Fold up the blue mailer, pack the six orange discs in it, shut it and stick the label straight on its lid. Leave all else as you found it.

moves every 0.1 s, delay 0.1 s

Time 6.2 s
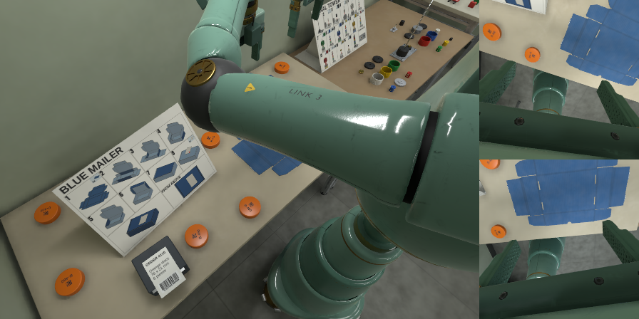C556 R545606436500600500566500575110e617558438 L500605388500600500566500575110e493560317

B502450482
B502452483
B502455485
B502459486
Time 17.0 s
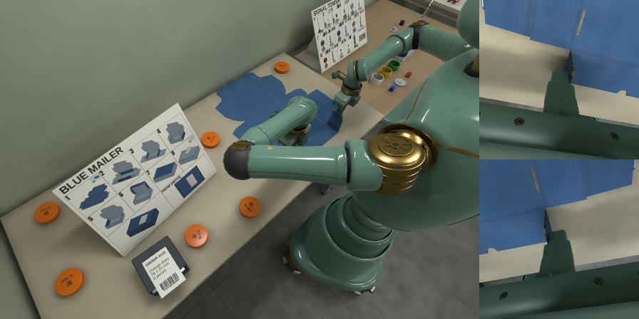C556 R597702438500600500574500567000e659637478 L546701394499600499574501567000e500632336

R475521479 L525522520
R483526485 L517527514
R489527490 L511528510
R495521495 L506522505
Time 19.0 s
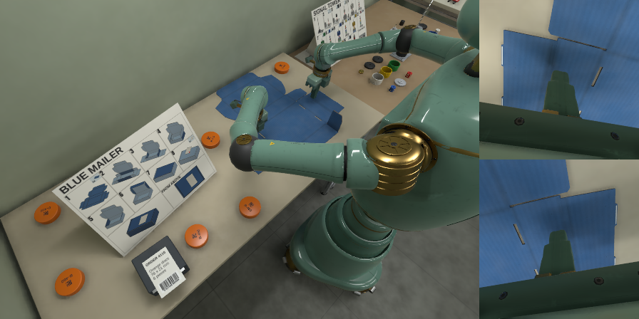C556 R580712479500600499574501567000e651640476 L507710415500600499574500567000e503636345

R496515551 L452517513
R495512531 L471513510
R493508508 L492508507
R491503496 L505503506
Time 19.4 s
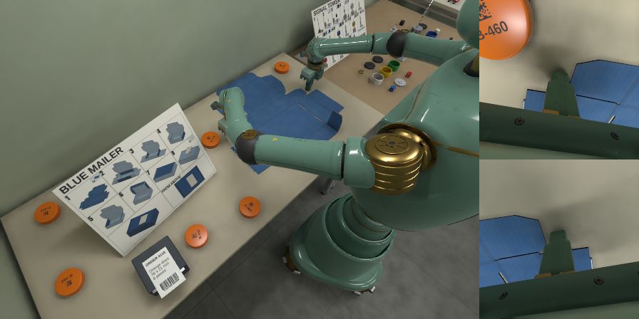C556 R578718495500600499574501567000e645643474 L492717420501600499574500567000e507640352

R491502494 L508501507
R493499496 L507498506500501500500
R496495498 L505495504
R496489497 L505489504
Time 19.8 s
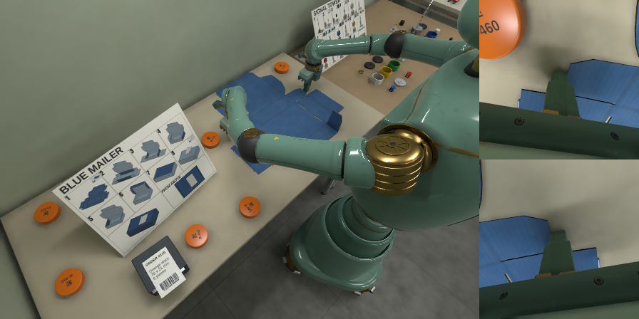C556 R576718494501600500574499567000e643643473 L493717421499600498574502567000e508641354

R496484495 L505484504
R493480492 L507480506
R490479491 L510479508
R487479489 L513479510
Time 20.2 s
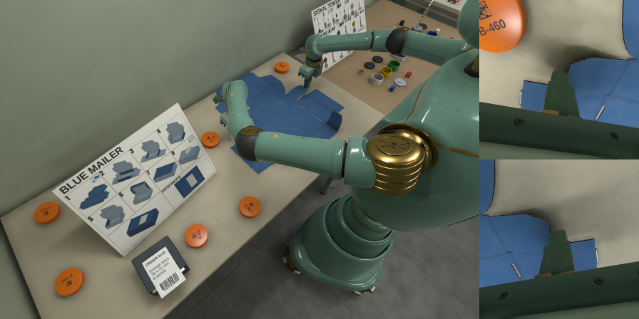C556 R575711493501600501574499567000e643641474 L494710422499600498574502567000e507638353

R487483489 L513484510
R498500499 L502501500
R510520510 L490519489
R514530513 L486529487
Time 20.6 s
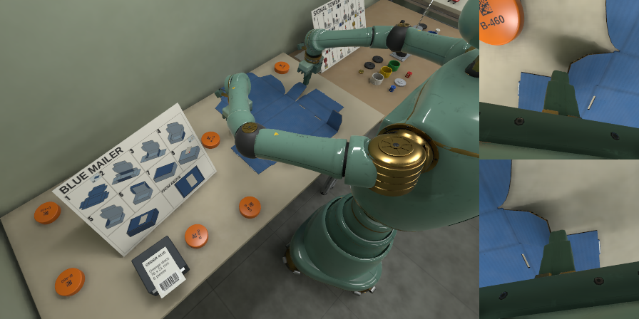C556 R574708493501600500574499567000e642638475 L495707423499600499574501567000e506635354

R511528509 L490528492
R507518504 L496518496
hold
hold
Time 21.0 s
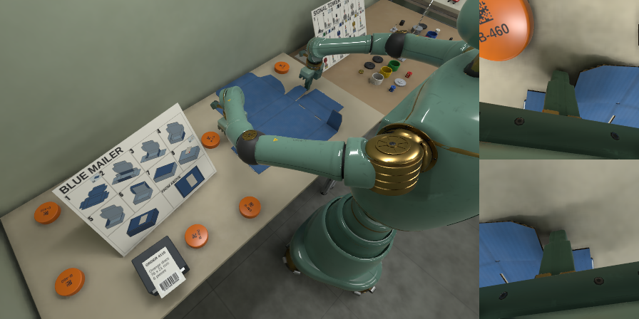C556 R577718496500600500574500567000e644643474 L491716420500600499575501567000e507641352

hold
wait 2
R494498498 L504499503
R489496496 L507497506
R489490494 L507491507
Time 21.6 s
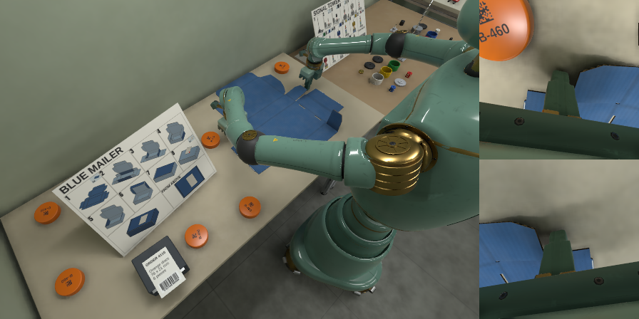C556 R577718496500600500574500567000e643643473 L492716420500600499575501567000e507641352

R492485494 L507485507
R490477490 L511478509
R484472485 L517473514
R475472478 L526472522
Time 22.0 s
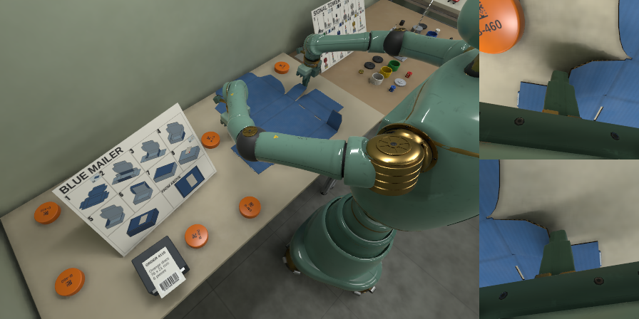C556 R573711493500600500575500567000e641641474 L494710423499600499574501567000e507638354

R468477472 L534476530
R465490468 L537489533
R465500468 L535499531
R470512472 L530512525
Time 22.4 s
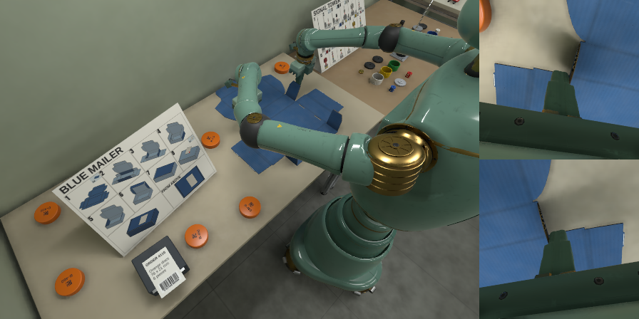C556 R561702483500600500574500567000e632637471 L507701434500600499574501567000e510634363

R476520477 L524521519
R484527483 L517527513
R490528489 L511527509
R495522494 L506521505
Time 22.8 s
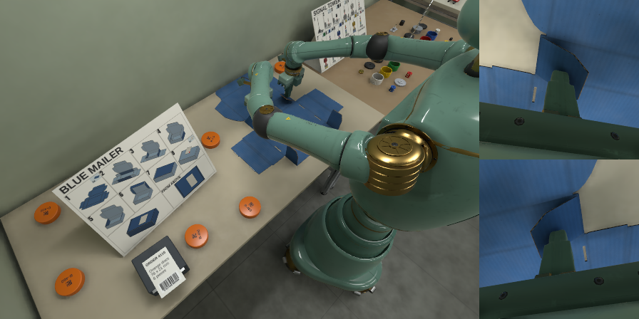C556 R550710473500600500574500567000e621640463 L517708443500600499574501567000e519638372

R498513497 L503513502
R500507499 L501506500
R501501500 L501500500
R502484500 L501483500
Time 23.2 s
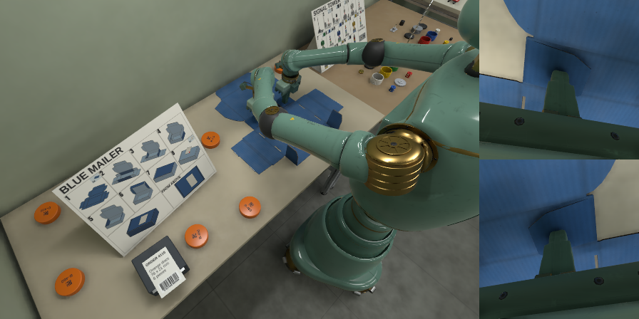C556 R549716471500600500574500567000e618643460 L519714444499600499575501567000e523641374

R502463501 L501463500e486478495
R501450500 L500450499
R501451499e504473513 L500452498
R500470499 L500470498
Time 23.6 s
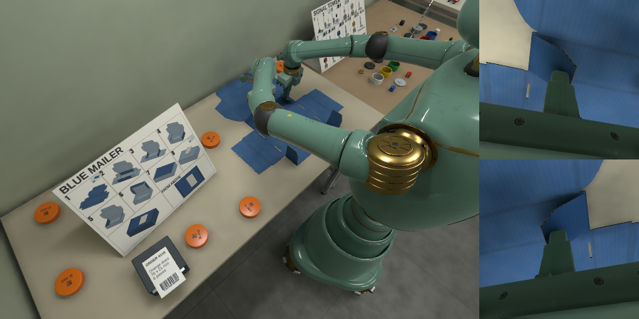C556 R549703472499600500574500567000e620638464 L519702444499600500575501567000e518634373

R500489501 L499488499
hold
hold
hold
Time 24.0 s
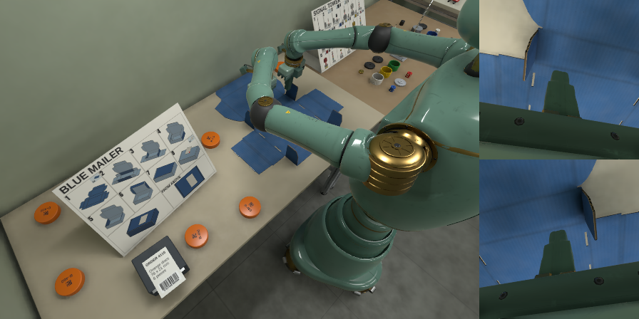C556 R549696471500600500574500567000e621633466 L519694444500600499575501567000e516630372

R501499499
hold
hold
hold
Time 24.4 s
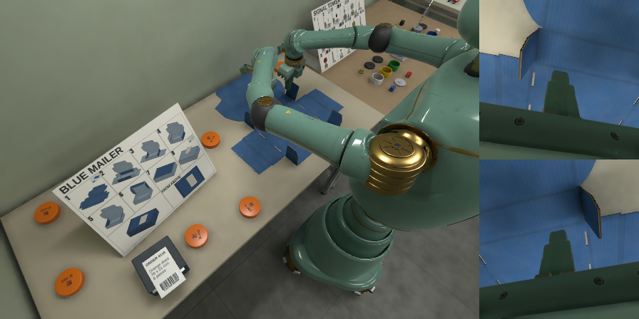C556 R549696471500600500574500567000e621633466 L519694444500600499575501567000e516630372

R513496495 L510498498503507500540
R526492491 L519497496505515500540
R532491489 L524497495506518500540
R532492489 L525498496506518499540
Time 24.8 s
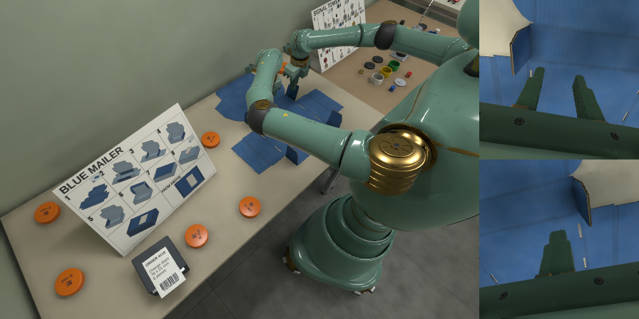C556 R557693468499600500574500567000e630632472 L525693443500600505585497553049e513631368

R532494488 L523500498506519499540
R532496486 L523501501506519499500
R532497485 L523503503506518499500
R532498484 L523504505506518499500
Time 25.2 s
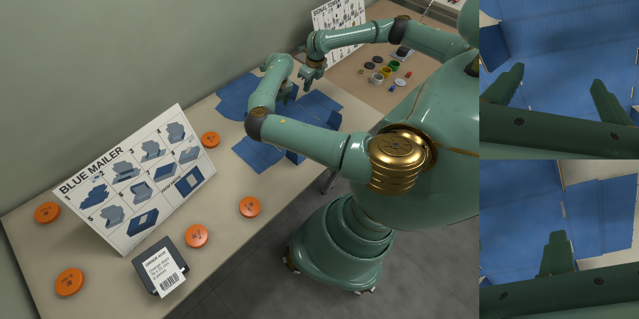C556 R569692464499600500574500567000e639631476 L534694443503599513595493530089e512633366

R531498484 L523505507506518500500
R531499483 L523506507506518500500
R531499482 L524506507506518500500
R531499482 L524505507506518499500
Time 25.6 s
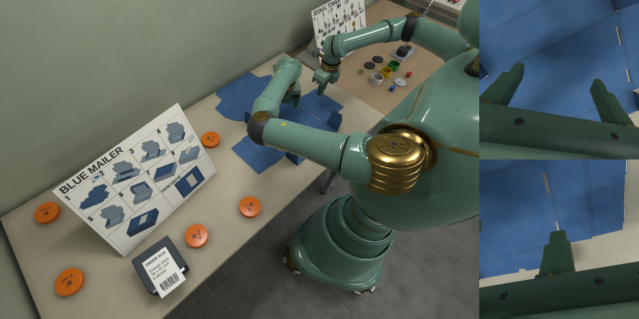C556 R582691457499600500574500567000e649630479 L543696446508598520600491504089e514638366

R531500482 L524504506506518499500
R531500482 L523505505506518500500
R530501482 L523505506507518500500
R529503481 L524504506507518499500
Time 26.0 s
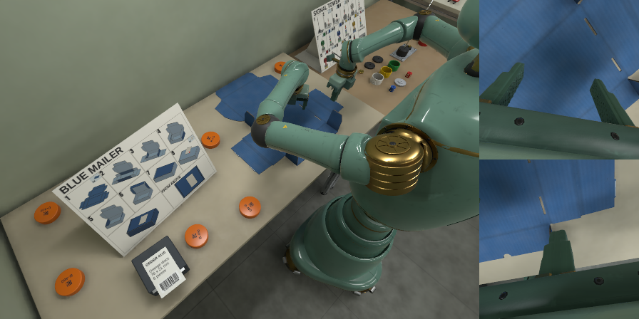C556 R596691449499600500574500567000e661629481 L555699449515595526596492473089e518643368

R524506478 L522505505506518499500
R520509475 L521508504506518500500
R515511474e500513497 L518511503506518500500
R511513474 L514515501506518500500
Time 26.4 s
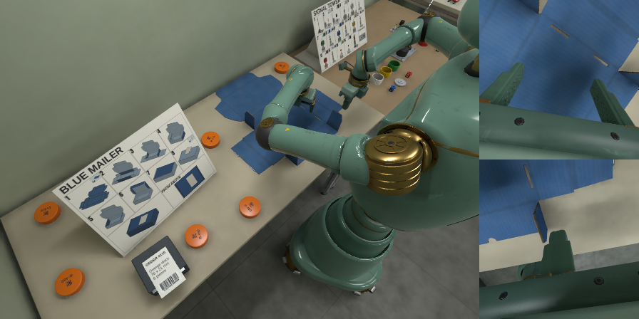C556 R605695439499600500574500567000e664632480 L563702450523593529585495448089e521648368

R507516476 L509518499506518499500
R503518479 L507521497506517499500
R498519485 L505523496505513500500
R494519492 L504524497503509500500
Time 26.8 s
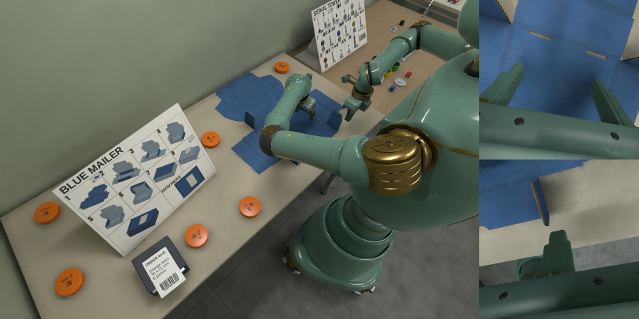C556 R606701431500600500574500567000e661637478 L566710450530591530571499430089e523653367

R494513499 L502520499
R494504503 L501513500501501500500
R495499506 L500508499
R494497508
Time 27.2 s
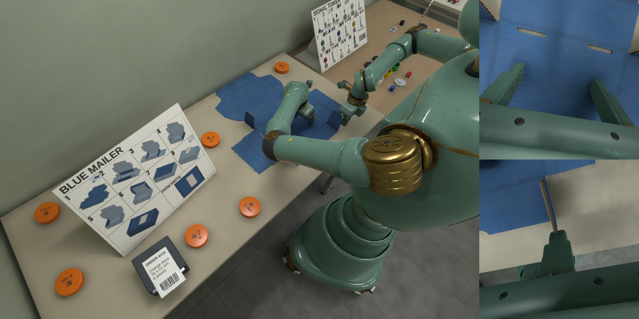C556 R604706431500600500574500567000e658641477 L567715450533590530567500426089e526657366

R491493510
R487489513
R482486518
R478488523
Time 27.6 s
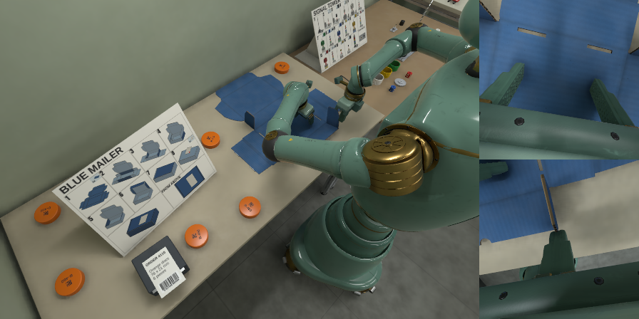C556 R600702434500600499574500567000e658639478 L567715450533589530567500426089e526657366

R474493527
R473500529
R474508528
R478513524
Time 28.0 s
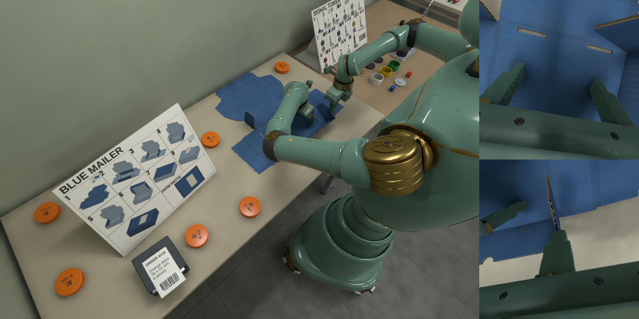C556 R590700444500600499574500567000e654635478 L567715450533589530567500426089e526657366

R486511514
hold
hold
R500502501
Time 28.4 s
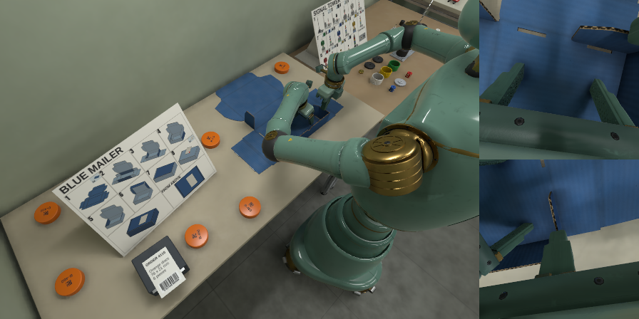C556 R585702449500600500574500567000e651637478 L567715450533589530567500426089e526657366

R499499502
R496484505
R491469510
R483469519
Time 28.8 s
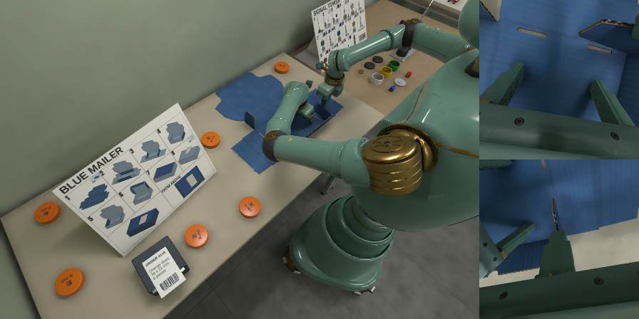C556 R584698450500600500574500567000e651635478 L567715450533589530567500426089e526657366

R474479528
R468490535e481498496
R465496540
R465500543
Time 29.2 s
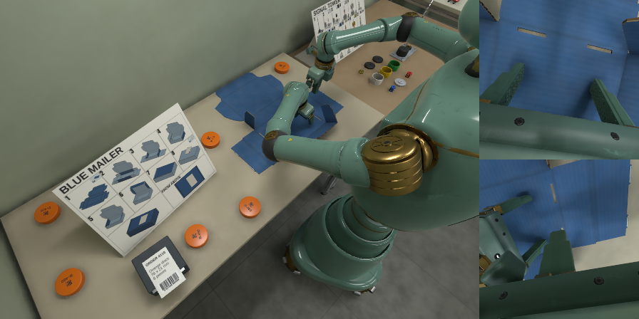C556 R573690463500600499574500567000e645630478 L567715450533589530567500426089e526657366

R465500544
R465501542
R465504540
R469514535
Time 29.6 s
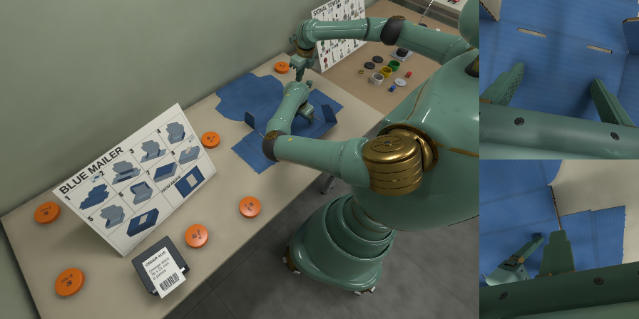C556 R558691480500600499574500567000e632630473 L567715450533590530567500426089e526657366

R476524527
R488533516
R498535506
R503524499
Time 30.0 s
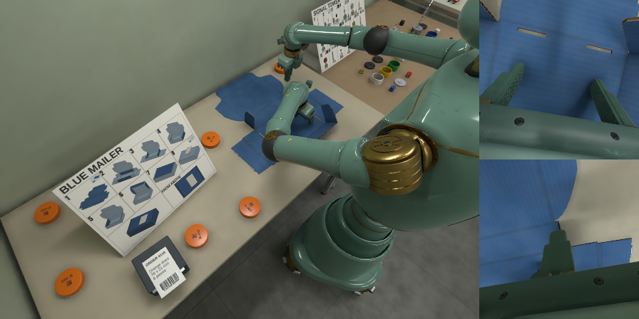C556 R550701490500600499574501567000e617633463 L567715450533589530567500426089e526657366

R505507495
R508495492
R512490488501500501500
R515487484505500504500
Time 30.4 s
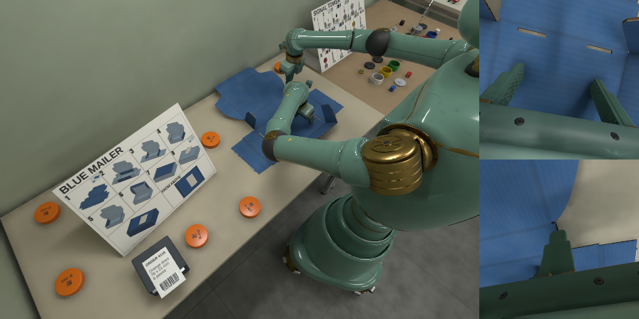C556 R553703487499600500574500567000e620636465 L567715450533589530567500426089e526657366

R517488480509500508500
R518493476511500510500
R519498474510500510500
R518502475509500510500
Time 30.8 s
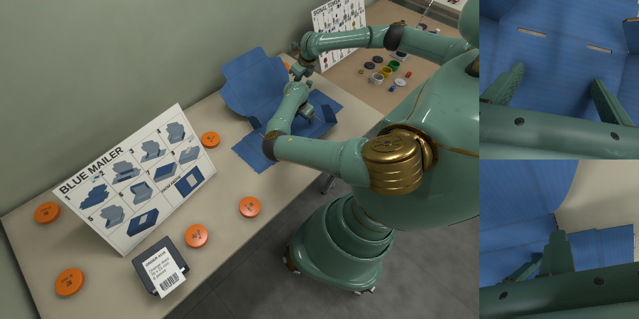C556 R559698479486598515574500567000e637636474 L567715450533589530567500426089e526657366

R517506477509500508500
R514510482505500504500
R511512486501500501500
R508512490
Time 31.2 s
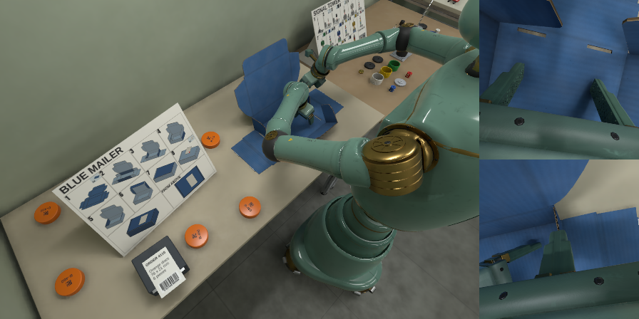C556 R566699470476594526575500567000e648639476 L567715450533589530567500426089e526657366

R506511493
R503511497
R501510500 L498505498499500501460
L490489492496500504460
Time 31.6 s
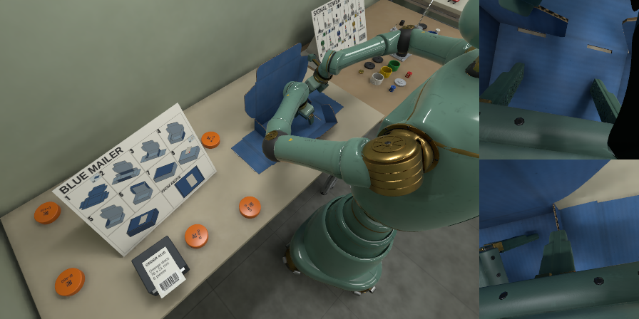C556 R568701468477594525575501567000e649640476 L567715449533589530567500426087e526657366

L481470485494500507463
L478457481494500508500
R500503500 L479459476493500508500
L478468469492500508500
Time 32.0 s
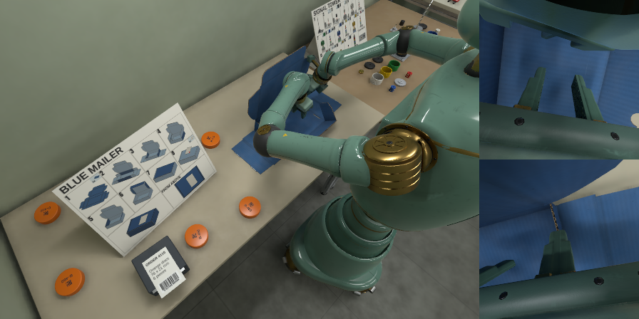C556 R568702468477594525574500567000e649641476 L560703443525594523567501426036e519649364

L477476463492500508500
L476483456492500508500
L476487451492500508500
L476490450492500508500
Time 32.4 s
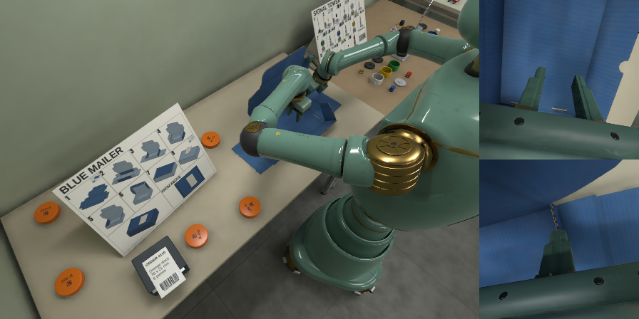C556 R568702468477594525574500567000e649641476 L551693427513598514567501426036e509639358

L477493450492500507500
L479499451492500507500
L483504454492500507500
L489503470495499505500
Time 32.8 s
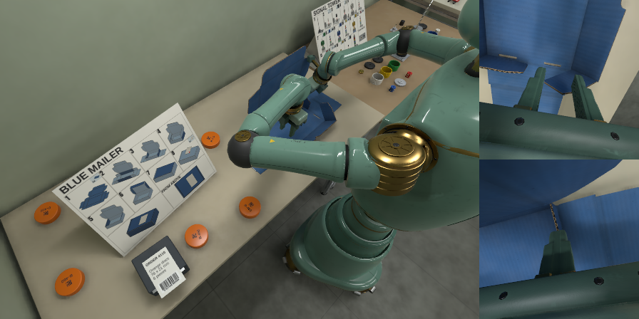C556 R568702468477594526574500567000e649641476 L542692406503600504567501425036e502632345

L496501488
L499500498499500501500
L500500500
L500501500
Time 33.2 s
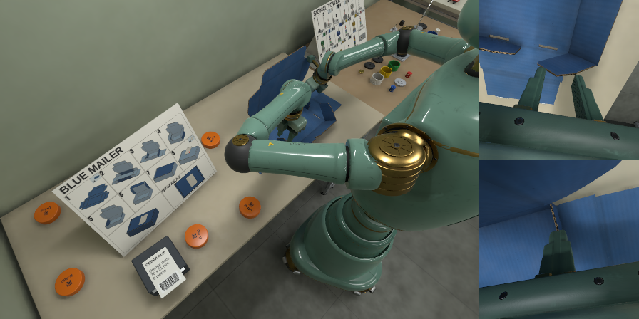C556 R568702468477594525574500567000e649641476 L540692401500600501567501426036e500631340

L501505502499498500500
L500509506499496500500
L494509511
L487507516500498500500
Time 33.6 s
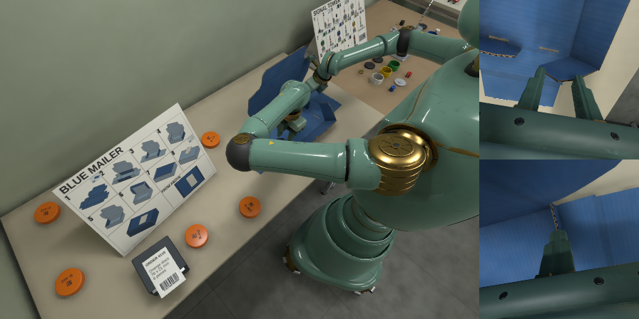C556 R568702468477594525574500567000e649641476 L540695403500600500569500428036e501632342

L482511521
L481515523
L483517520
L487518515
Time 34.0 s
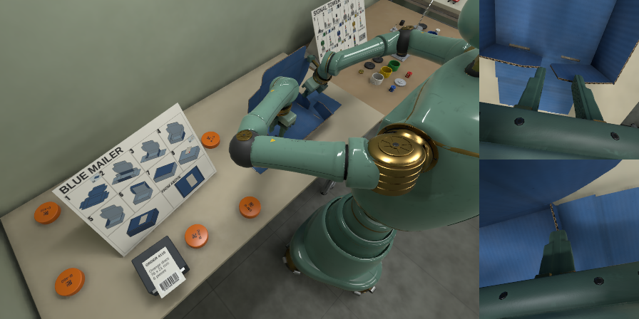C556 R568702468477594525574500567000e649641476 L532699412500600499570499429036e503634346

L492517509
R501501500499500499500 L497515504
R506490501495499496500 L499511501
R512479505491499492500
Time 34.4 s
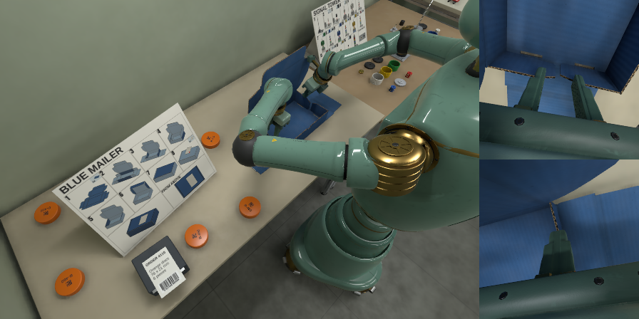C556 R569701468479595523574501567000e649639476 L529702415500600500570500429036e505637349

R521481512490498490500 L499511500
R530491518489498490500
R537501522489499490500
R540509525491499491500
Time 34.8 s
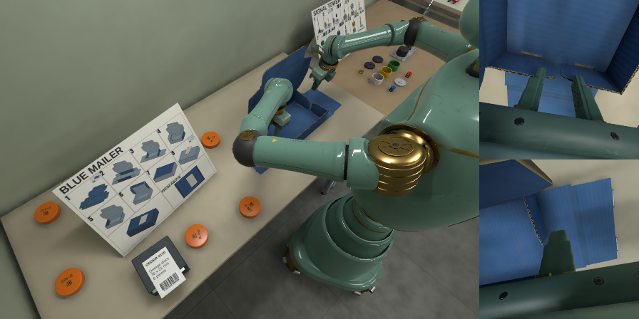C556 R579696473490599510573501569000e654634479 L529703415500600500570500429036e505637349

R540516525493499493500
R538520524495499495500
R533524522497500497500
R527528520
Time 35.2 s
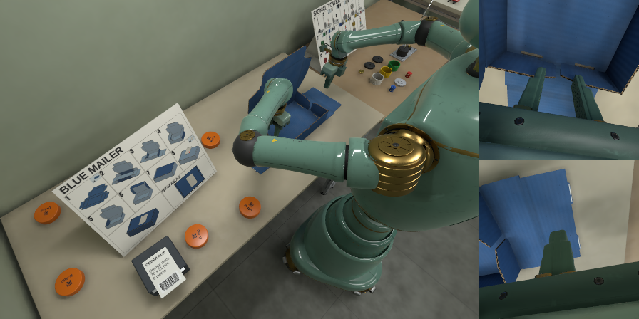C556 R596703483499600500572501570000e666634479 L529703415500600499570500429036e505637349

R519531515
R512531511
R505520506
R501508502
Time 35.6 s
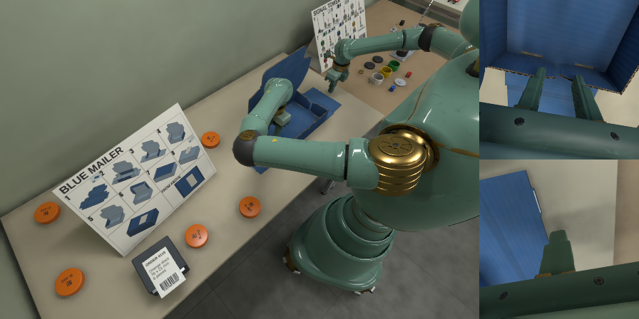C556 R604715488500600500572501569000e672639477 L529703415500600499570500429036e505637349

hold
hold
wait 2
R498500502
R497501502
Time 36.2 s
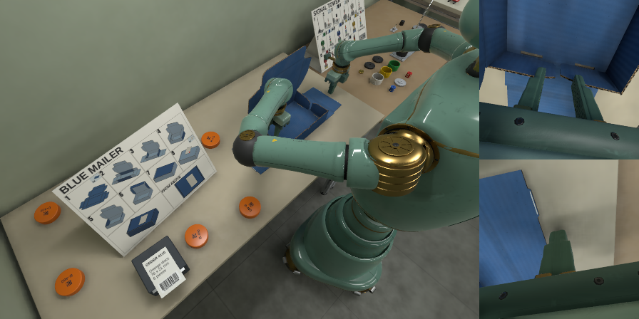C556 R604716488499600500572500569000e672640477 L529703415500600499570500429036e505637349

hold
hold
hold
R499504500
R498508498
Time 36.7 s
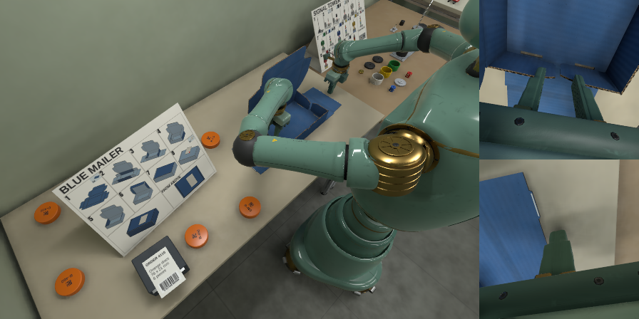C556 R603716489499600500572500569000e672640477 L530703415500600499570500429036e505637349

R494507496
R492502494
R494498495
R497496498
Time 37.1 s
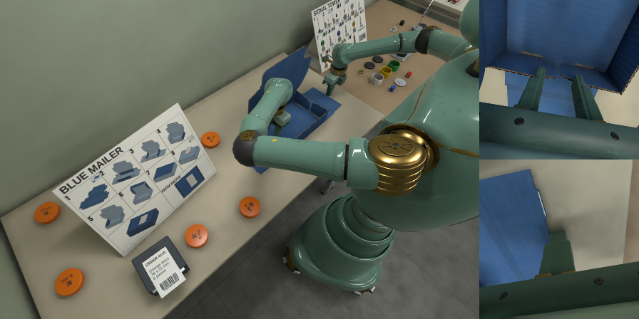C556 R602718487499600500572500569000e670641477 L530703415500600499570500429036e505637349

R497492499
R496489499
R494486497
R492485495
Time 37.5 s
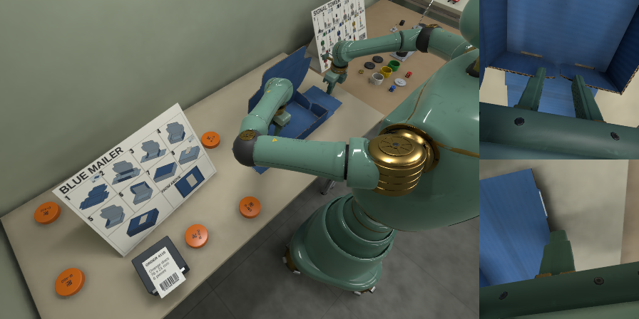C556 R601714486500600500572500569000e670640477 L530703415499600499570500429036e505637349

R489484491
R488486491
R497492500
R509502510
